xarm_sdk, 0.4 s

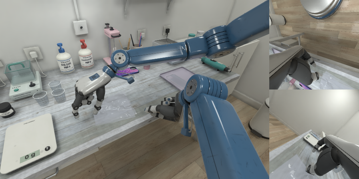R 865 -155 38, 23 26 -94, 61 72 34, 33, tips 25 26 180, 30 111 178, 8 51 103, -13 47 95, -28 48 89. L 579 -207 56, 85 -27 -46, 53 41 74, 10, tips 22 -44 176, 22 -89 178, 9 -62 105, -14 -57 94, -30 -56 85. Camera 546 230 507, 19 -77 -61, -97 -25 0
right.set_servo_cartesian([865.0, -155.1, 38.0, 159.9, 0.4, 139.7])
right.set_gripper_position(207)
right.move_thumb(24.7, 26.5, 179.7)
right.move_index(29.9, 111.4, 178.5)
right.move_middle(8.1, 50.6, 102.7)
right.move_ring(-13.0, 46.6, 95.1)
right.move_little(-28.0, 47.6, 88.9)
left.set_servo_cartesian([578.6, -207.4, 56.0, 121.9, 29.3, 89.5])
left.set_gripper_position(59)
left.move_thumb(21.5, -44.3, 176.4)
left.move_index(22.2, -88.5, 178.3)
left.move_middle(9.1, -61.8, 105.2)
left.move_ring(-14.0, -56.9, 93.7)
left.move_little(-30.0, -55.6, 84.5)

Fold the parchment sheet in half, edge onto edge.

right.set_servo_cartesian([864.2, -152.6, 31.6, 159.6, 0.3, 139.8])
right.set_gripper_position(243)
right.move_thumb(21.4, 22.2, 172.9)
right.move_index(29.9, 111.2, 178.5)
right.move_middle(8.1, 50.6, 102.6)
right.move_ring(-13.6, 46.6, 94.8)
right.move_little(-26.6, 47.7, 89.0)
left.set_servo_cartesian([579.6, -206.3, 54.7, 122.0, 29.2, 90.0])
left.set_gripper_position(58)
left.move_thumb(21.7, -44.5, 176.4)
left.move_index(22.0, -88.9, 178.1)
left.move_middle(8.9, -62.1, 105.1)
left.move_ring(-14.1, -57.0, 92.9)
left.move_little(-30.2, -55.4, 84.7)
